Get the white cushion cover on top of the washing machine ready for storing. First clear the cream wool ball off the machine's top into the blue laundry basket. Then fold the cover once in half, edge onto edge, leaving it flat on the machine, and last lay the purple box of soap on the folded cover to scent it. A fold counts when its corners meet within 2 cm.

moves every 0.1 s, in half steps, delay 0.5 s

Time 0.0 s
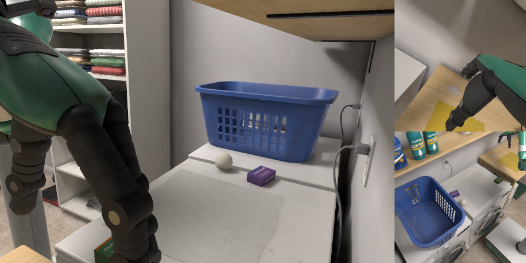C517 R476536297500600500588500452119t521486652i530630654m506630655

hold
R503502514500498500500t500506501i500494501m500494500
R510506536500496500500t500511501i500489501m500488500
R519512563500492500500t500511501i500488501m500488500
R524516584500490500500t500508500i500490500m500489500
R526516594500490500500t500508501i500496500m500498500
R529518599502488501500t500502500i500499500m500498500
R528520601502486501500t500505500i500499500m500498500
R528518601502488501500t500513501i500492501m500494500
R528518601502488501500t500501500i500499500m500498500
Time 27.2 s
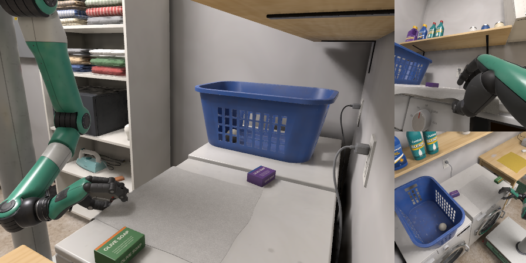C517 R446605419585541533550418473041t522525653i530588654m506586654

R497498501i500497500m500495500
R497498503t500504500i500497500m500495500
Rt499504500i500497500m500495500
R497500501t499504500i500497500m500495500
R497502503t500504500i500497500m500495500
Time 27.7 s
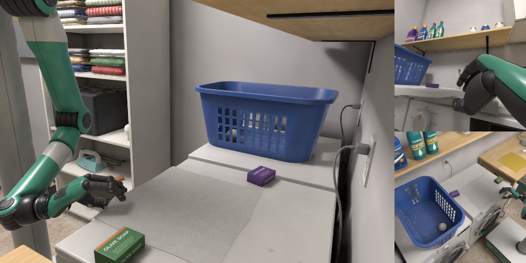C517 R445603420585541533550418473030t522530653i530584654m506578654

R497502503t500504500i500497500m500495500
R497502501t500504500i500497500m500495500
R497502501t500504501i500497501m500495500
R497502501t500504501i500497501m500495500
Rt500505500i500496500m500495500
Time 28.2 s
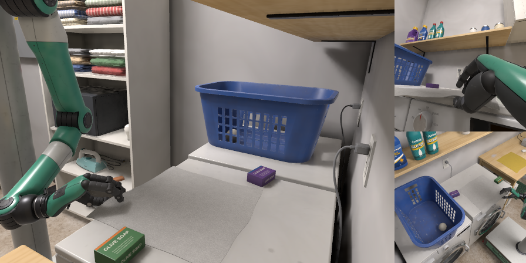C517 R444603420585541533550418473019t521536653i530580654m506571655

Rt500507500i500494500m500495500
Rt500507499i500494499
Rt500506500i500494500m500498499
Rt500506500i500494500
Rt500506499
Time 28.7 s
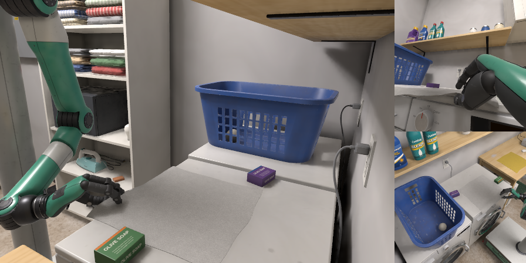C517 R444604420585541533550418473008t522542654i530575655m506565655

Rt500508499i500493499
Rt500505499i500493499
Rt501510497i500494497m500495497
Rt501516495i499490496m500492496
Rt502521493i499488495m500490496
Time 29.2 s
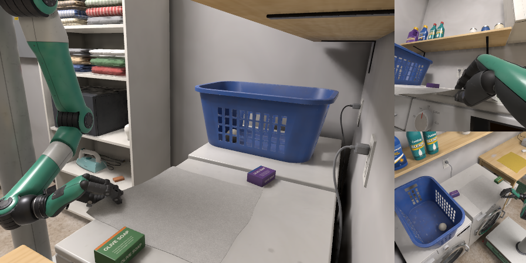C517 R444604420585541533550418473000t521547654i530568656m506565656

hold
hold
hold
hold
hold
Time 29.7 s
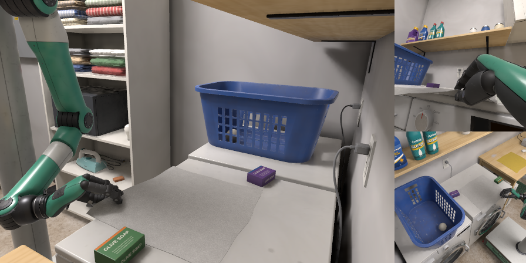C517 R444604421585541533550418473000t521548654i530567655m505565656

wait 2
R500500500502500501500
R501494496506498507500
R505486493512494513500
R510478491519492518500
R516472487522492521500
R524470483524492522500
R532468484524492522500
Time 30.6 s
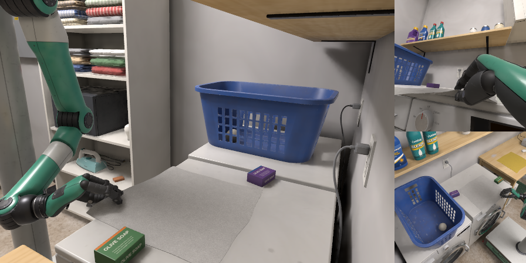C517 R444603420584542534552419472000t521547654i530567656m505564656

R541466483523494524500
R547466484523496524500
R557466485523498524500
R564466488522498526500
R571466489520500527500
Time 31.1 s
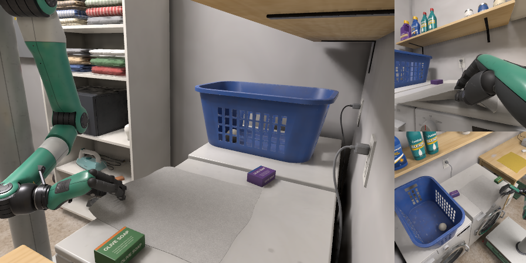C517 R449596418571549551570439462000t521547654i530567656m505563656

R575466488517502528500
R578468491515502527500
R579470494511502528500
R581472495508502529500
R582476493508504529500
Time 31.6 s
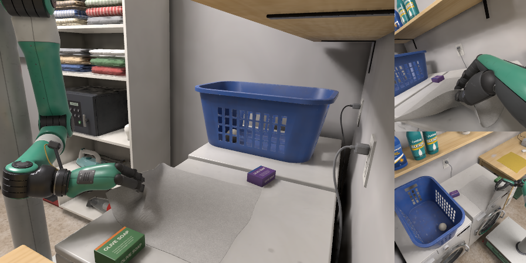C517 R465587414555553564583468455000t521547654i530567656m505563656

R581478490506504530500
R572482491505502527500
R557488492502500522500
R537494493501500515500
R519496496
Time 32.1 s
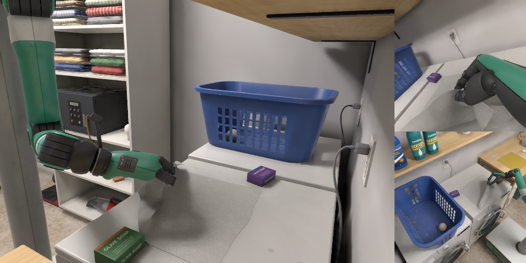C517 R486580413539559571588498453000t521547654i530567656m505563656

hold
hold
hold
hold
hold
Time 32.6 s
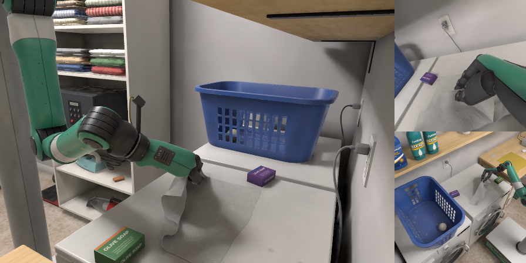C517 R499577411528563572587515453000t521547654i530567656m505563656

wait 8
R519496495502500507500
R540494490505500515500
R560494484505498521500
R568496479505498527500
R569500471501496530500
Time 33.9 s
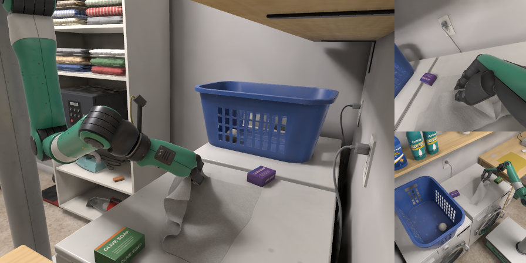C517 R499577411529563572587514453000t521547654i530567656m505563656

R560506465498494533500
R552516460496492533500
R542524456494492532500
R531532452494492528500
R519538450490492520500
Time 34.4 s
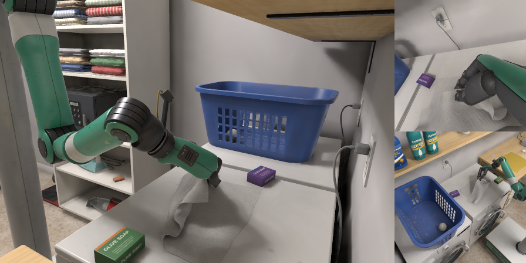C517 R513577407515564575583532455000t521547654i530567656m505563656

R505546446489492513500
R497550447489492506500
R489550451490494503500
R486544458493498502500
R486534469496500500500
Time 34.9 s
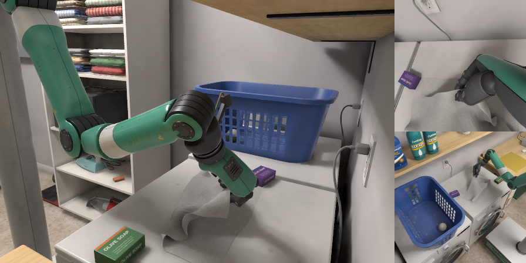C517 R523584395490567574574555461000t521547654i530567656m505563656

R489522479
R495512490
hold
hold
hold
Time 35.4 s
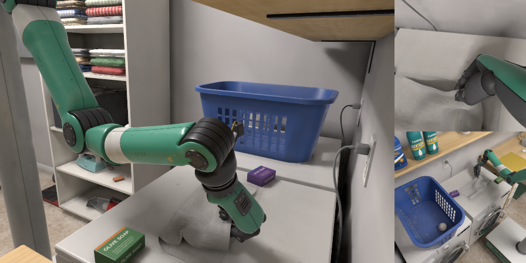C517 R521597382482571568573556461000t521547654i530567656m505563656

hold
hold
hold
R499500497
R496500494
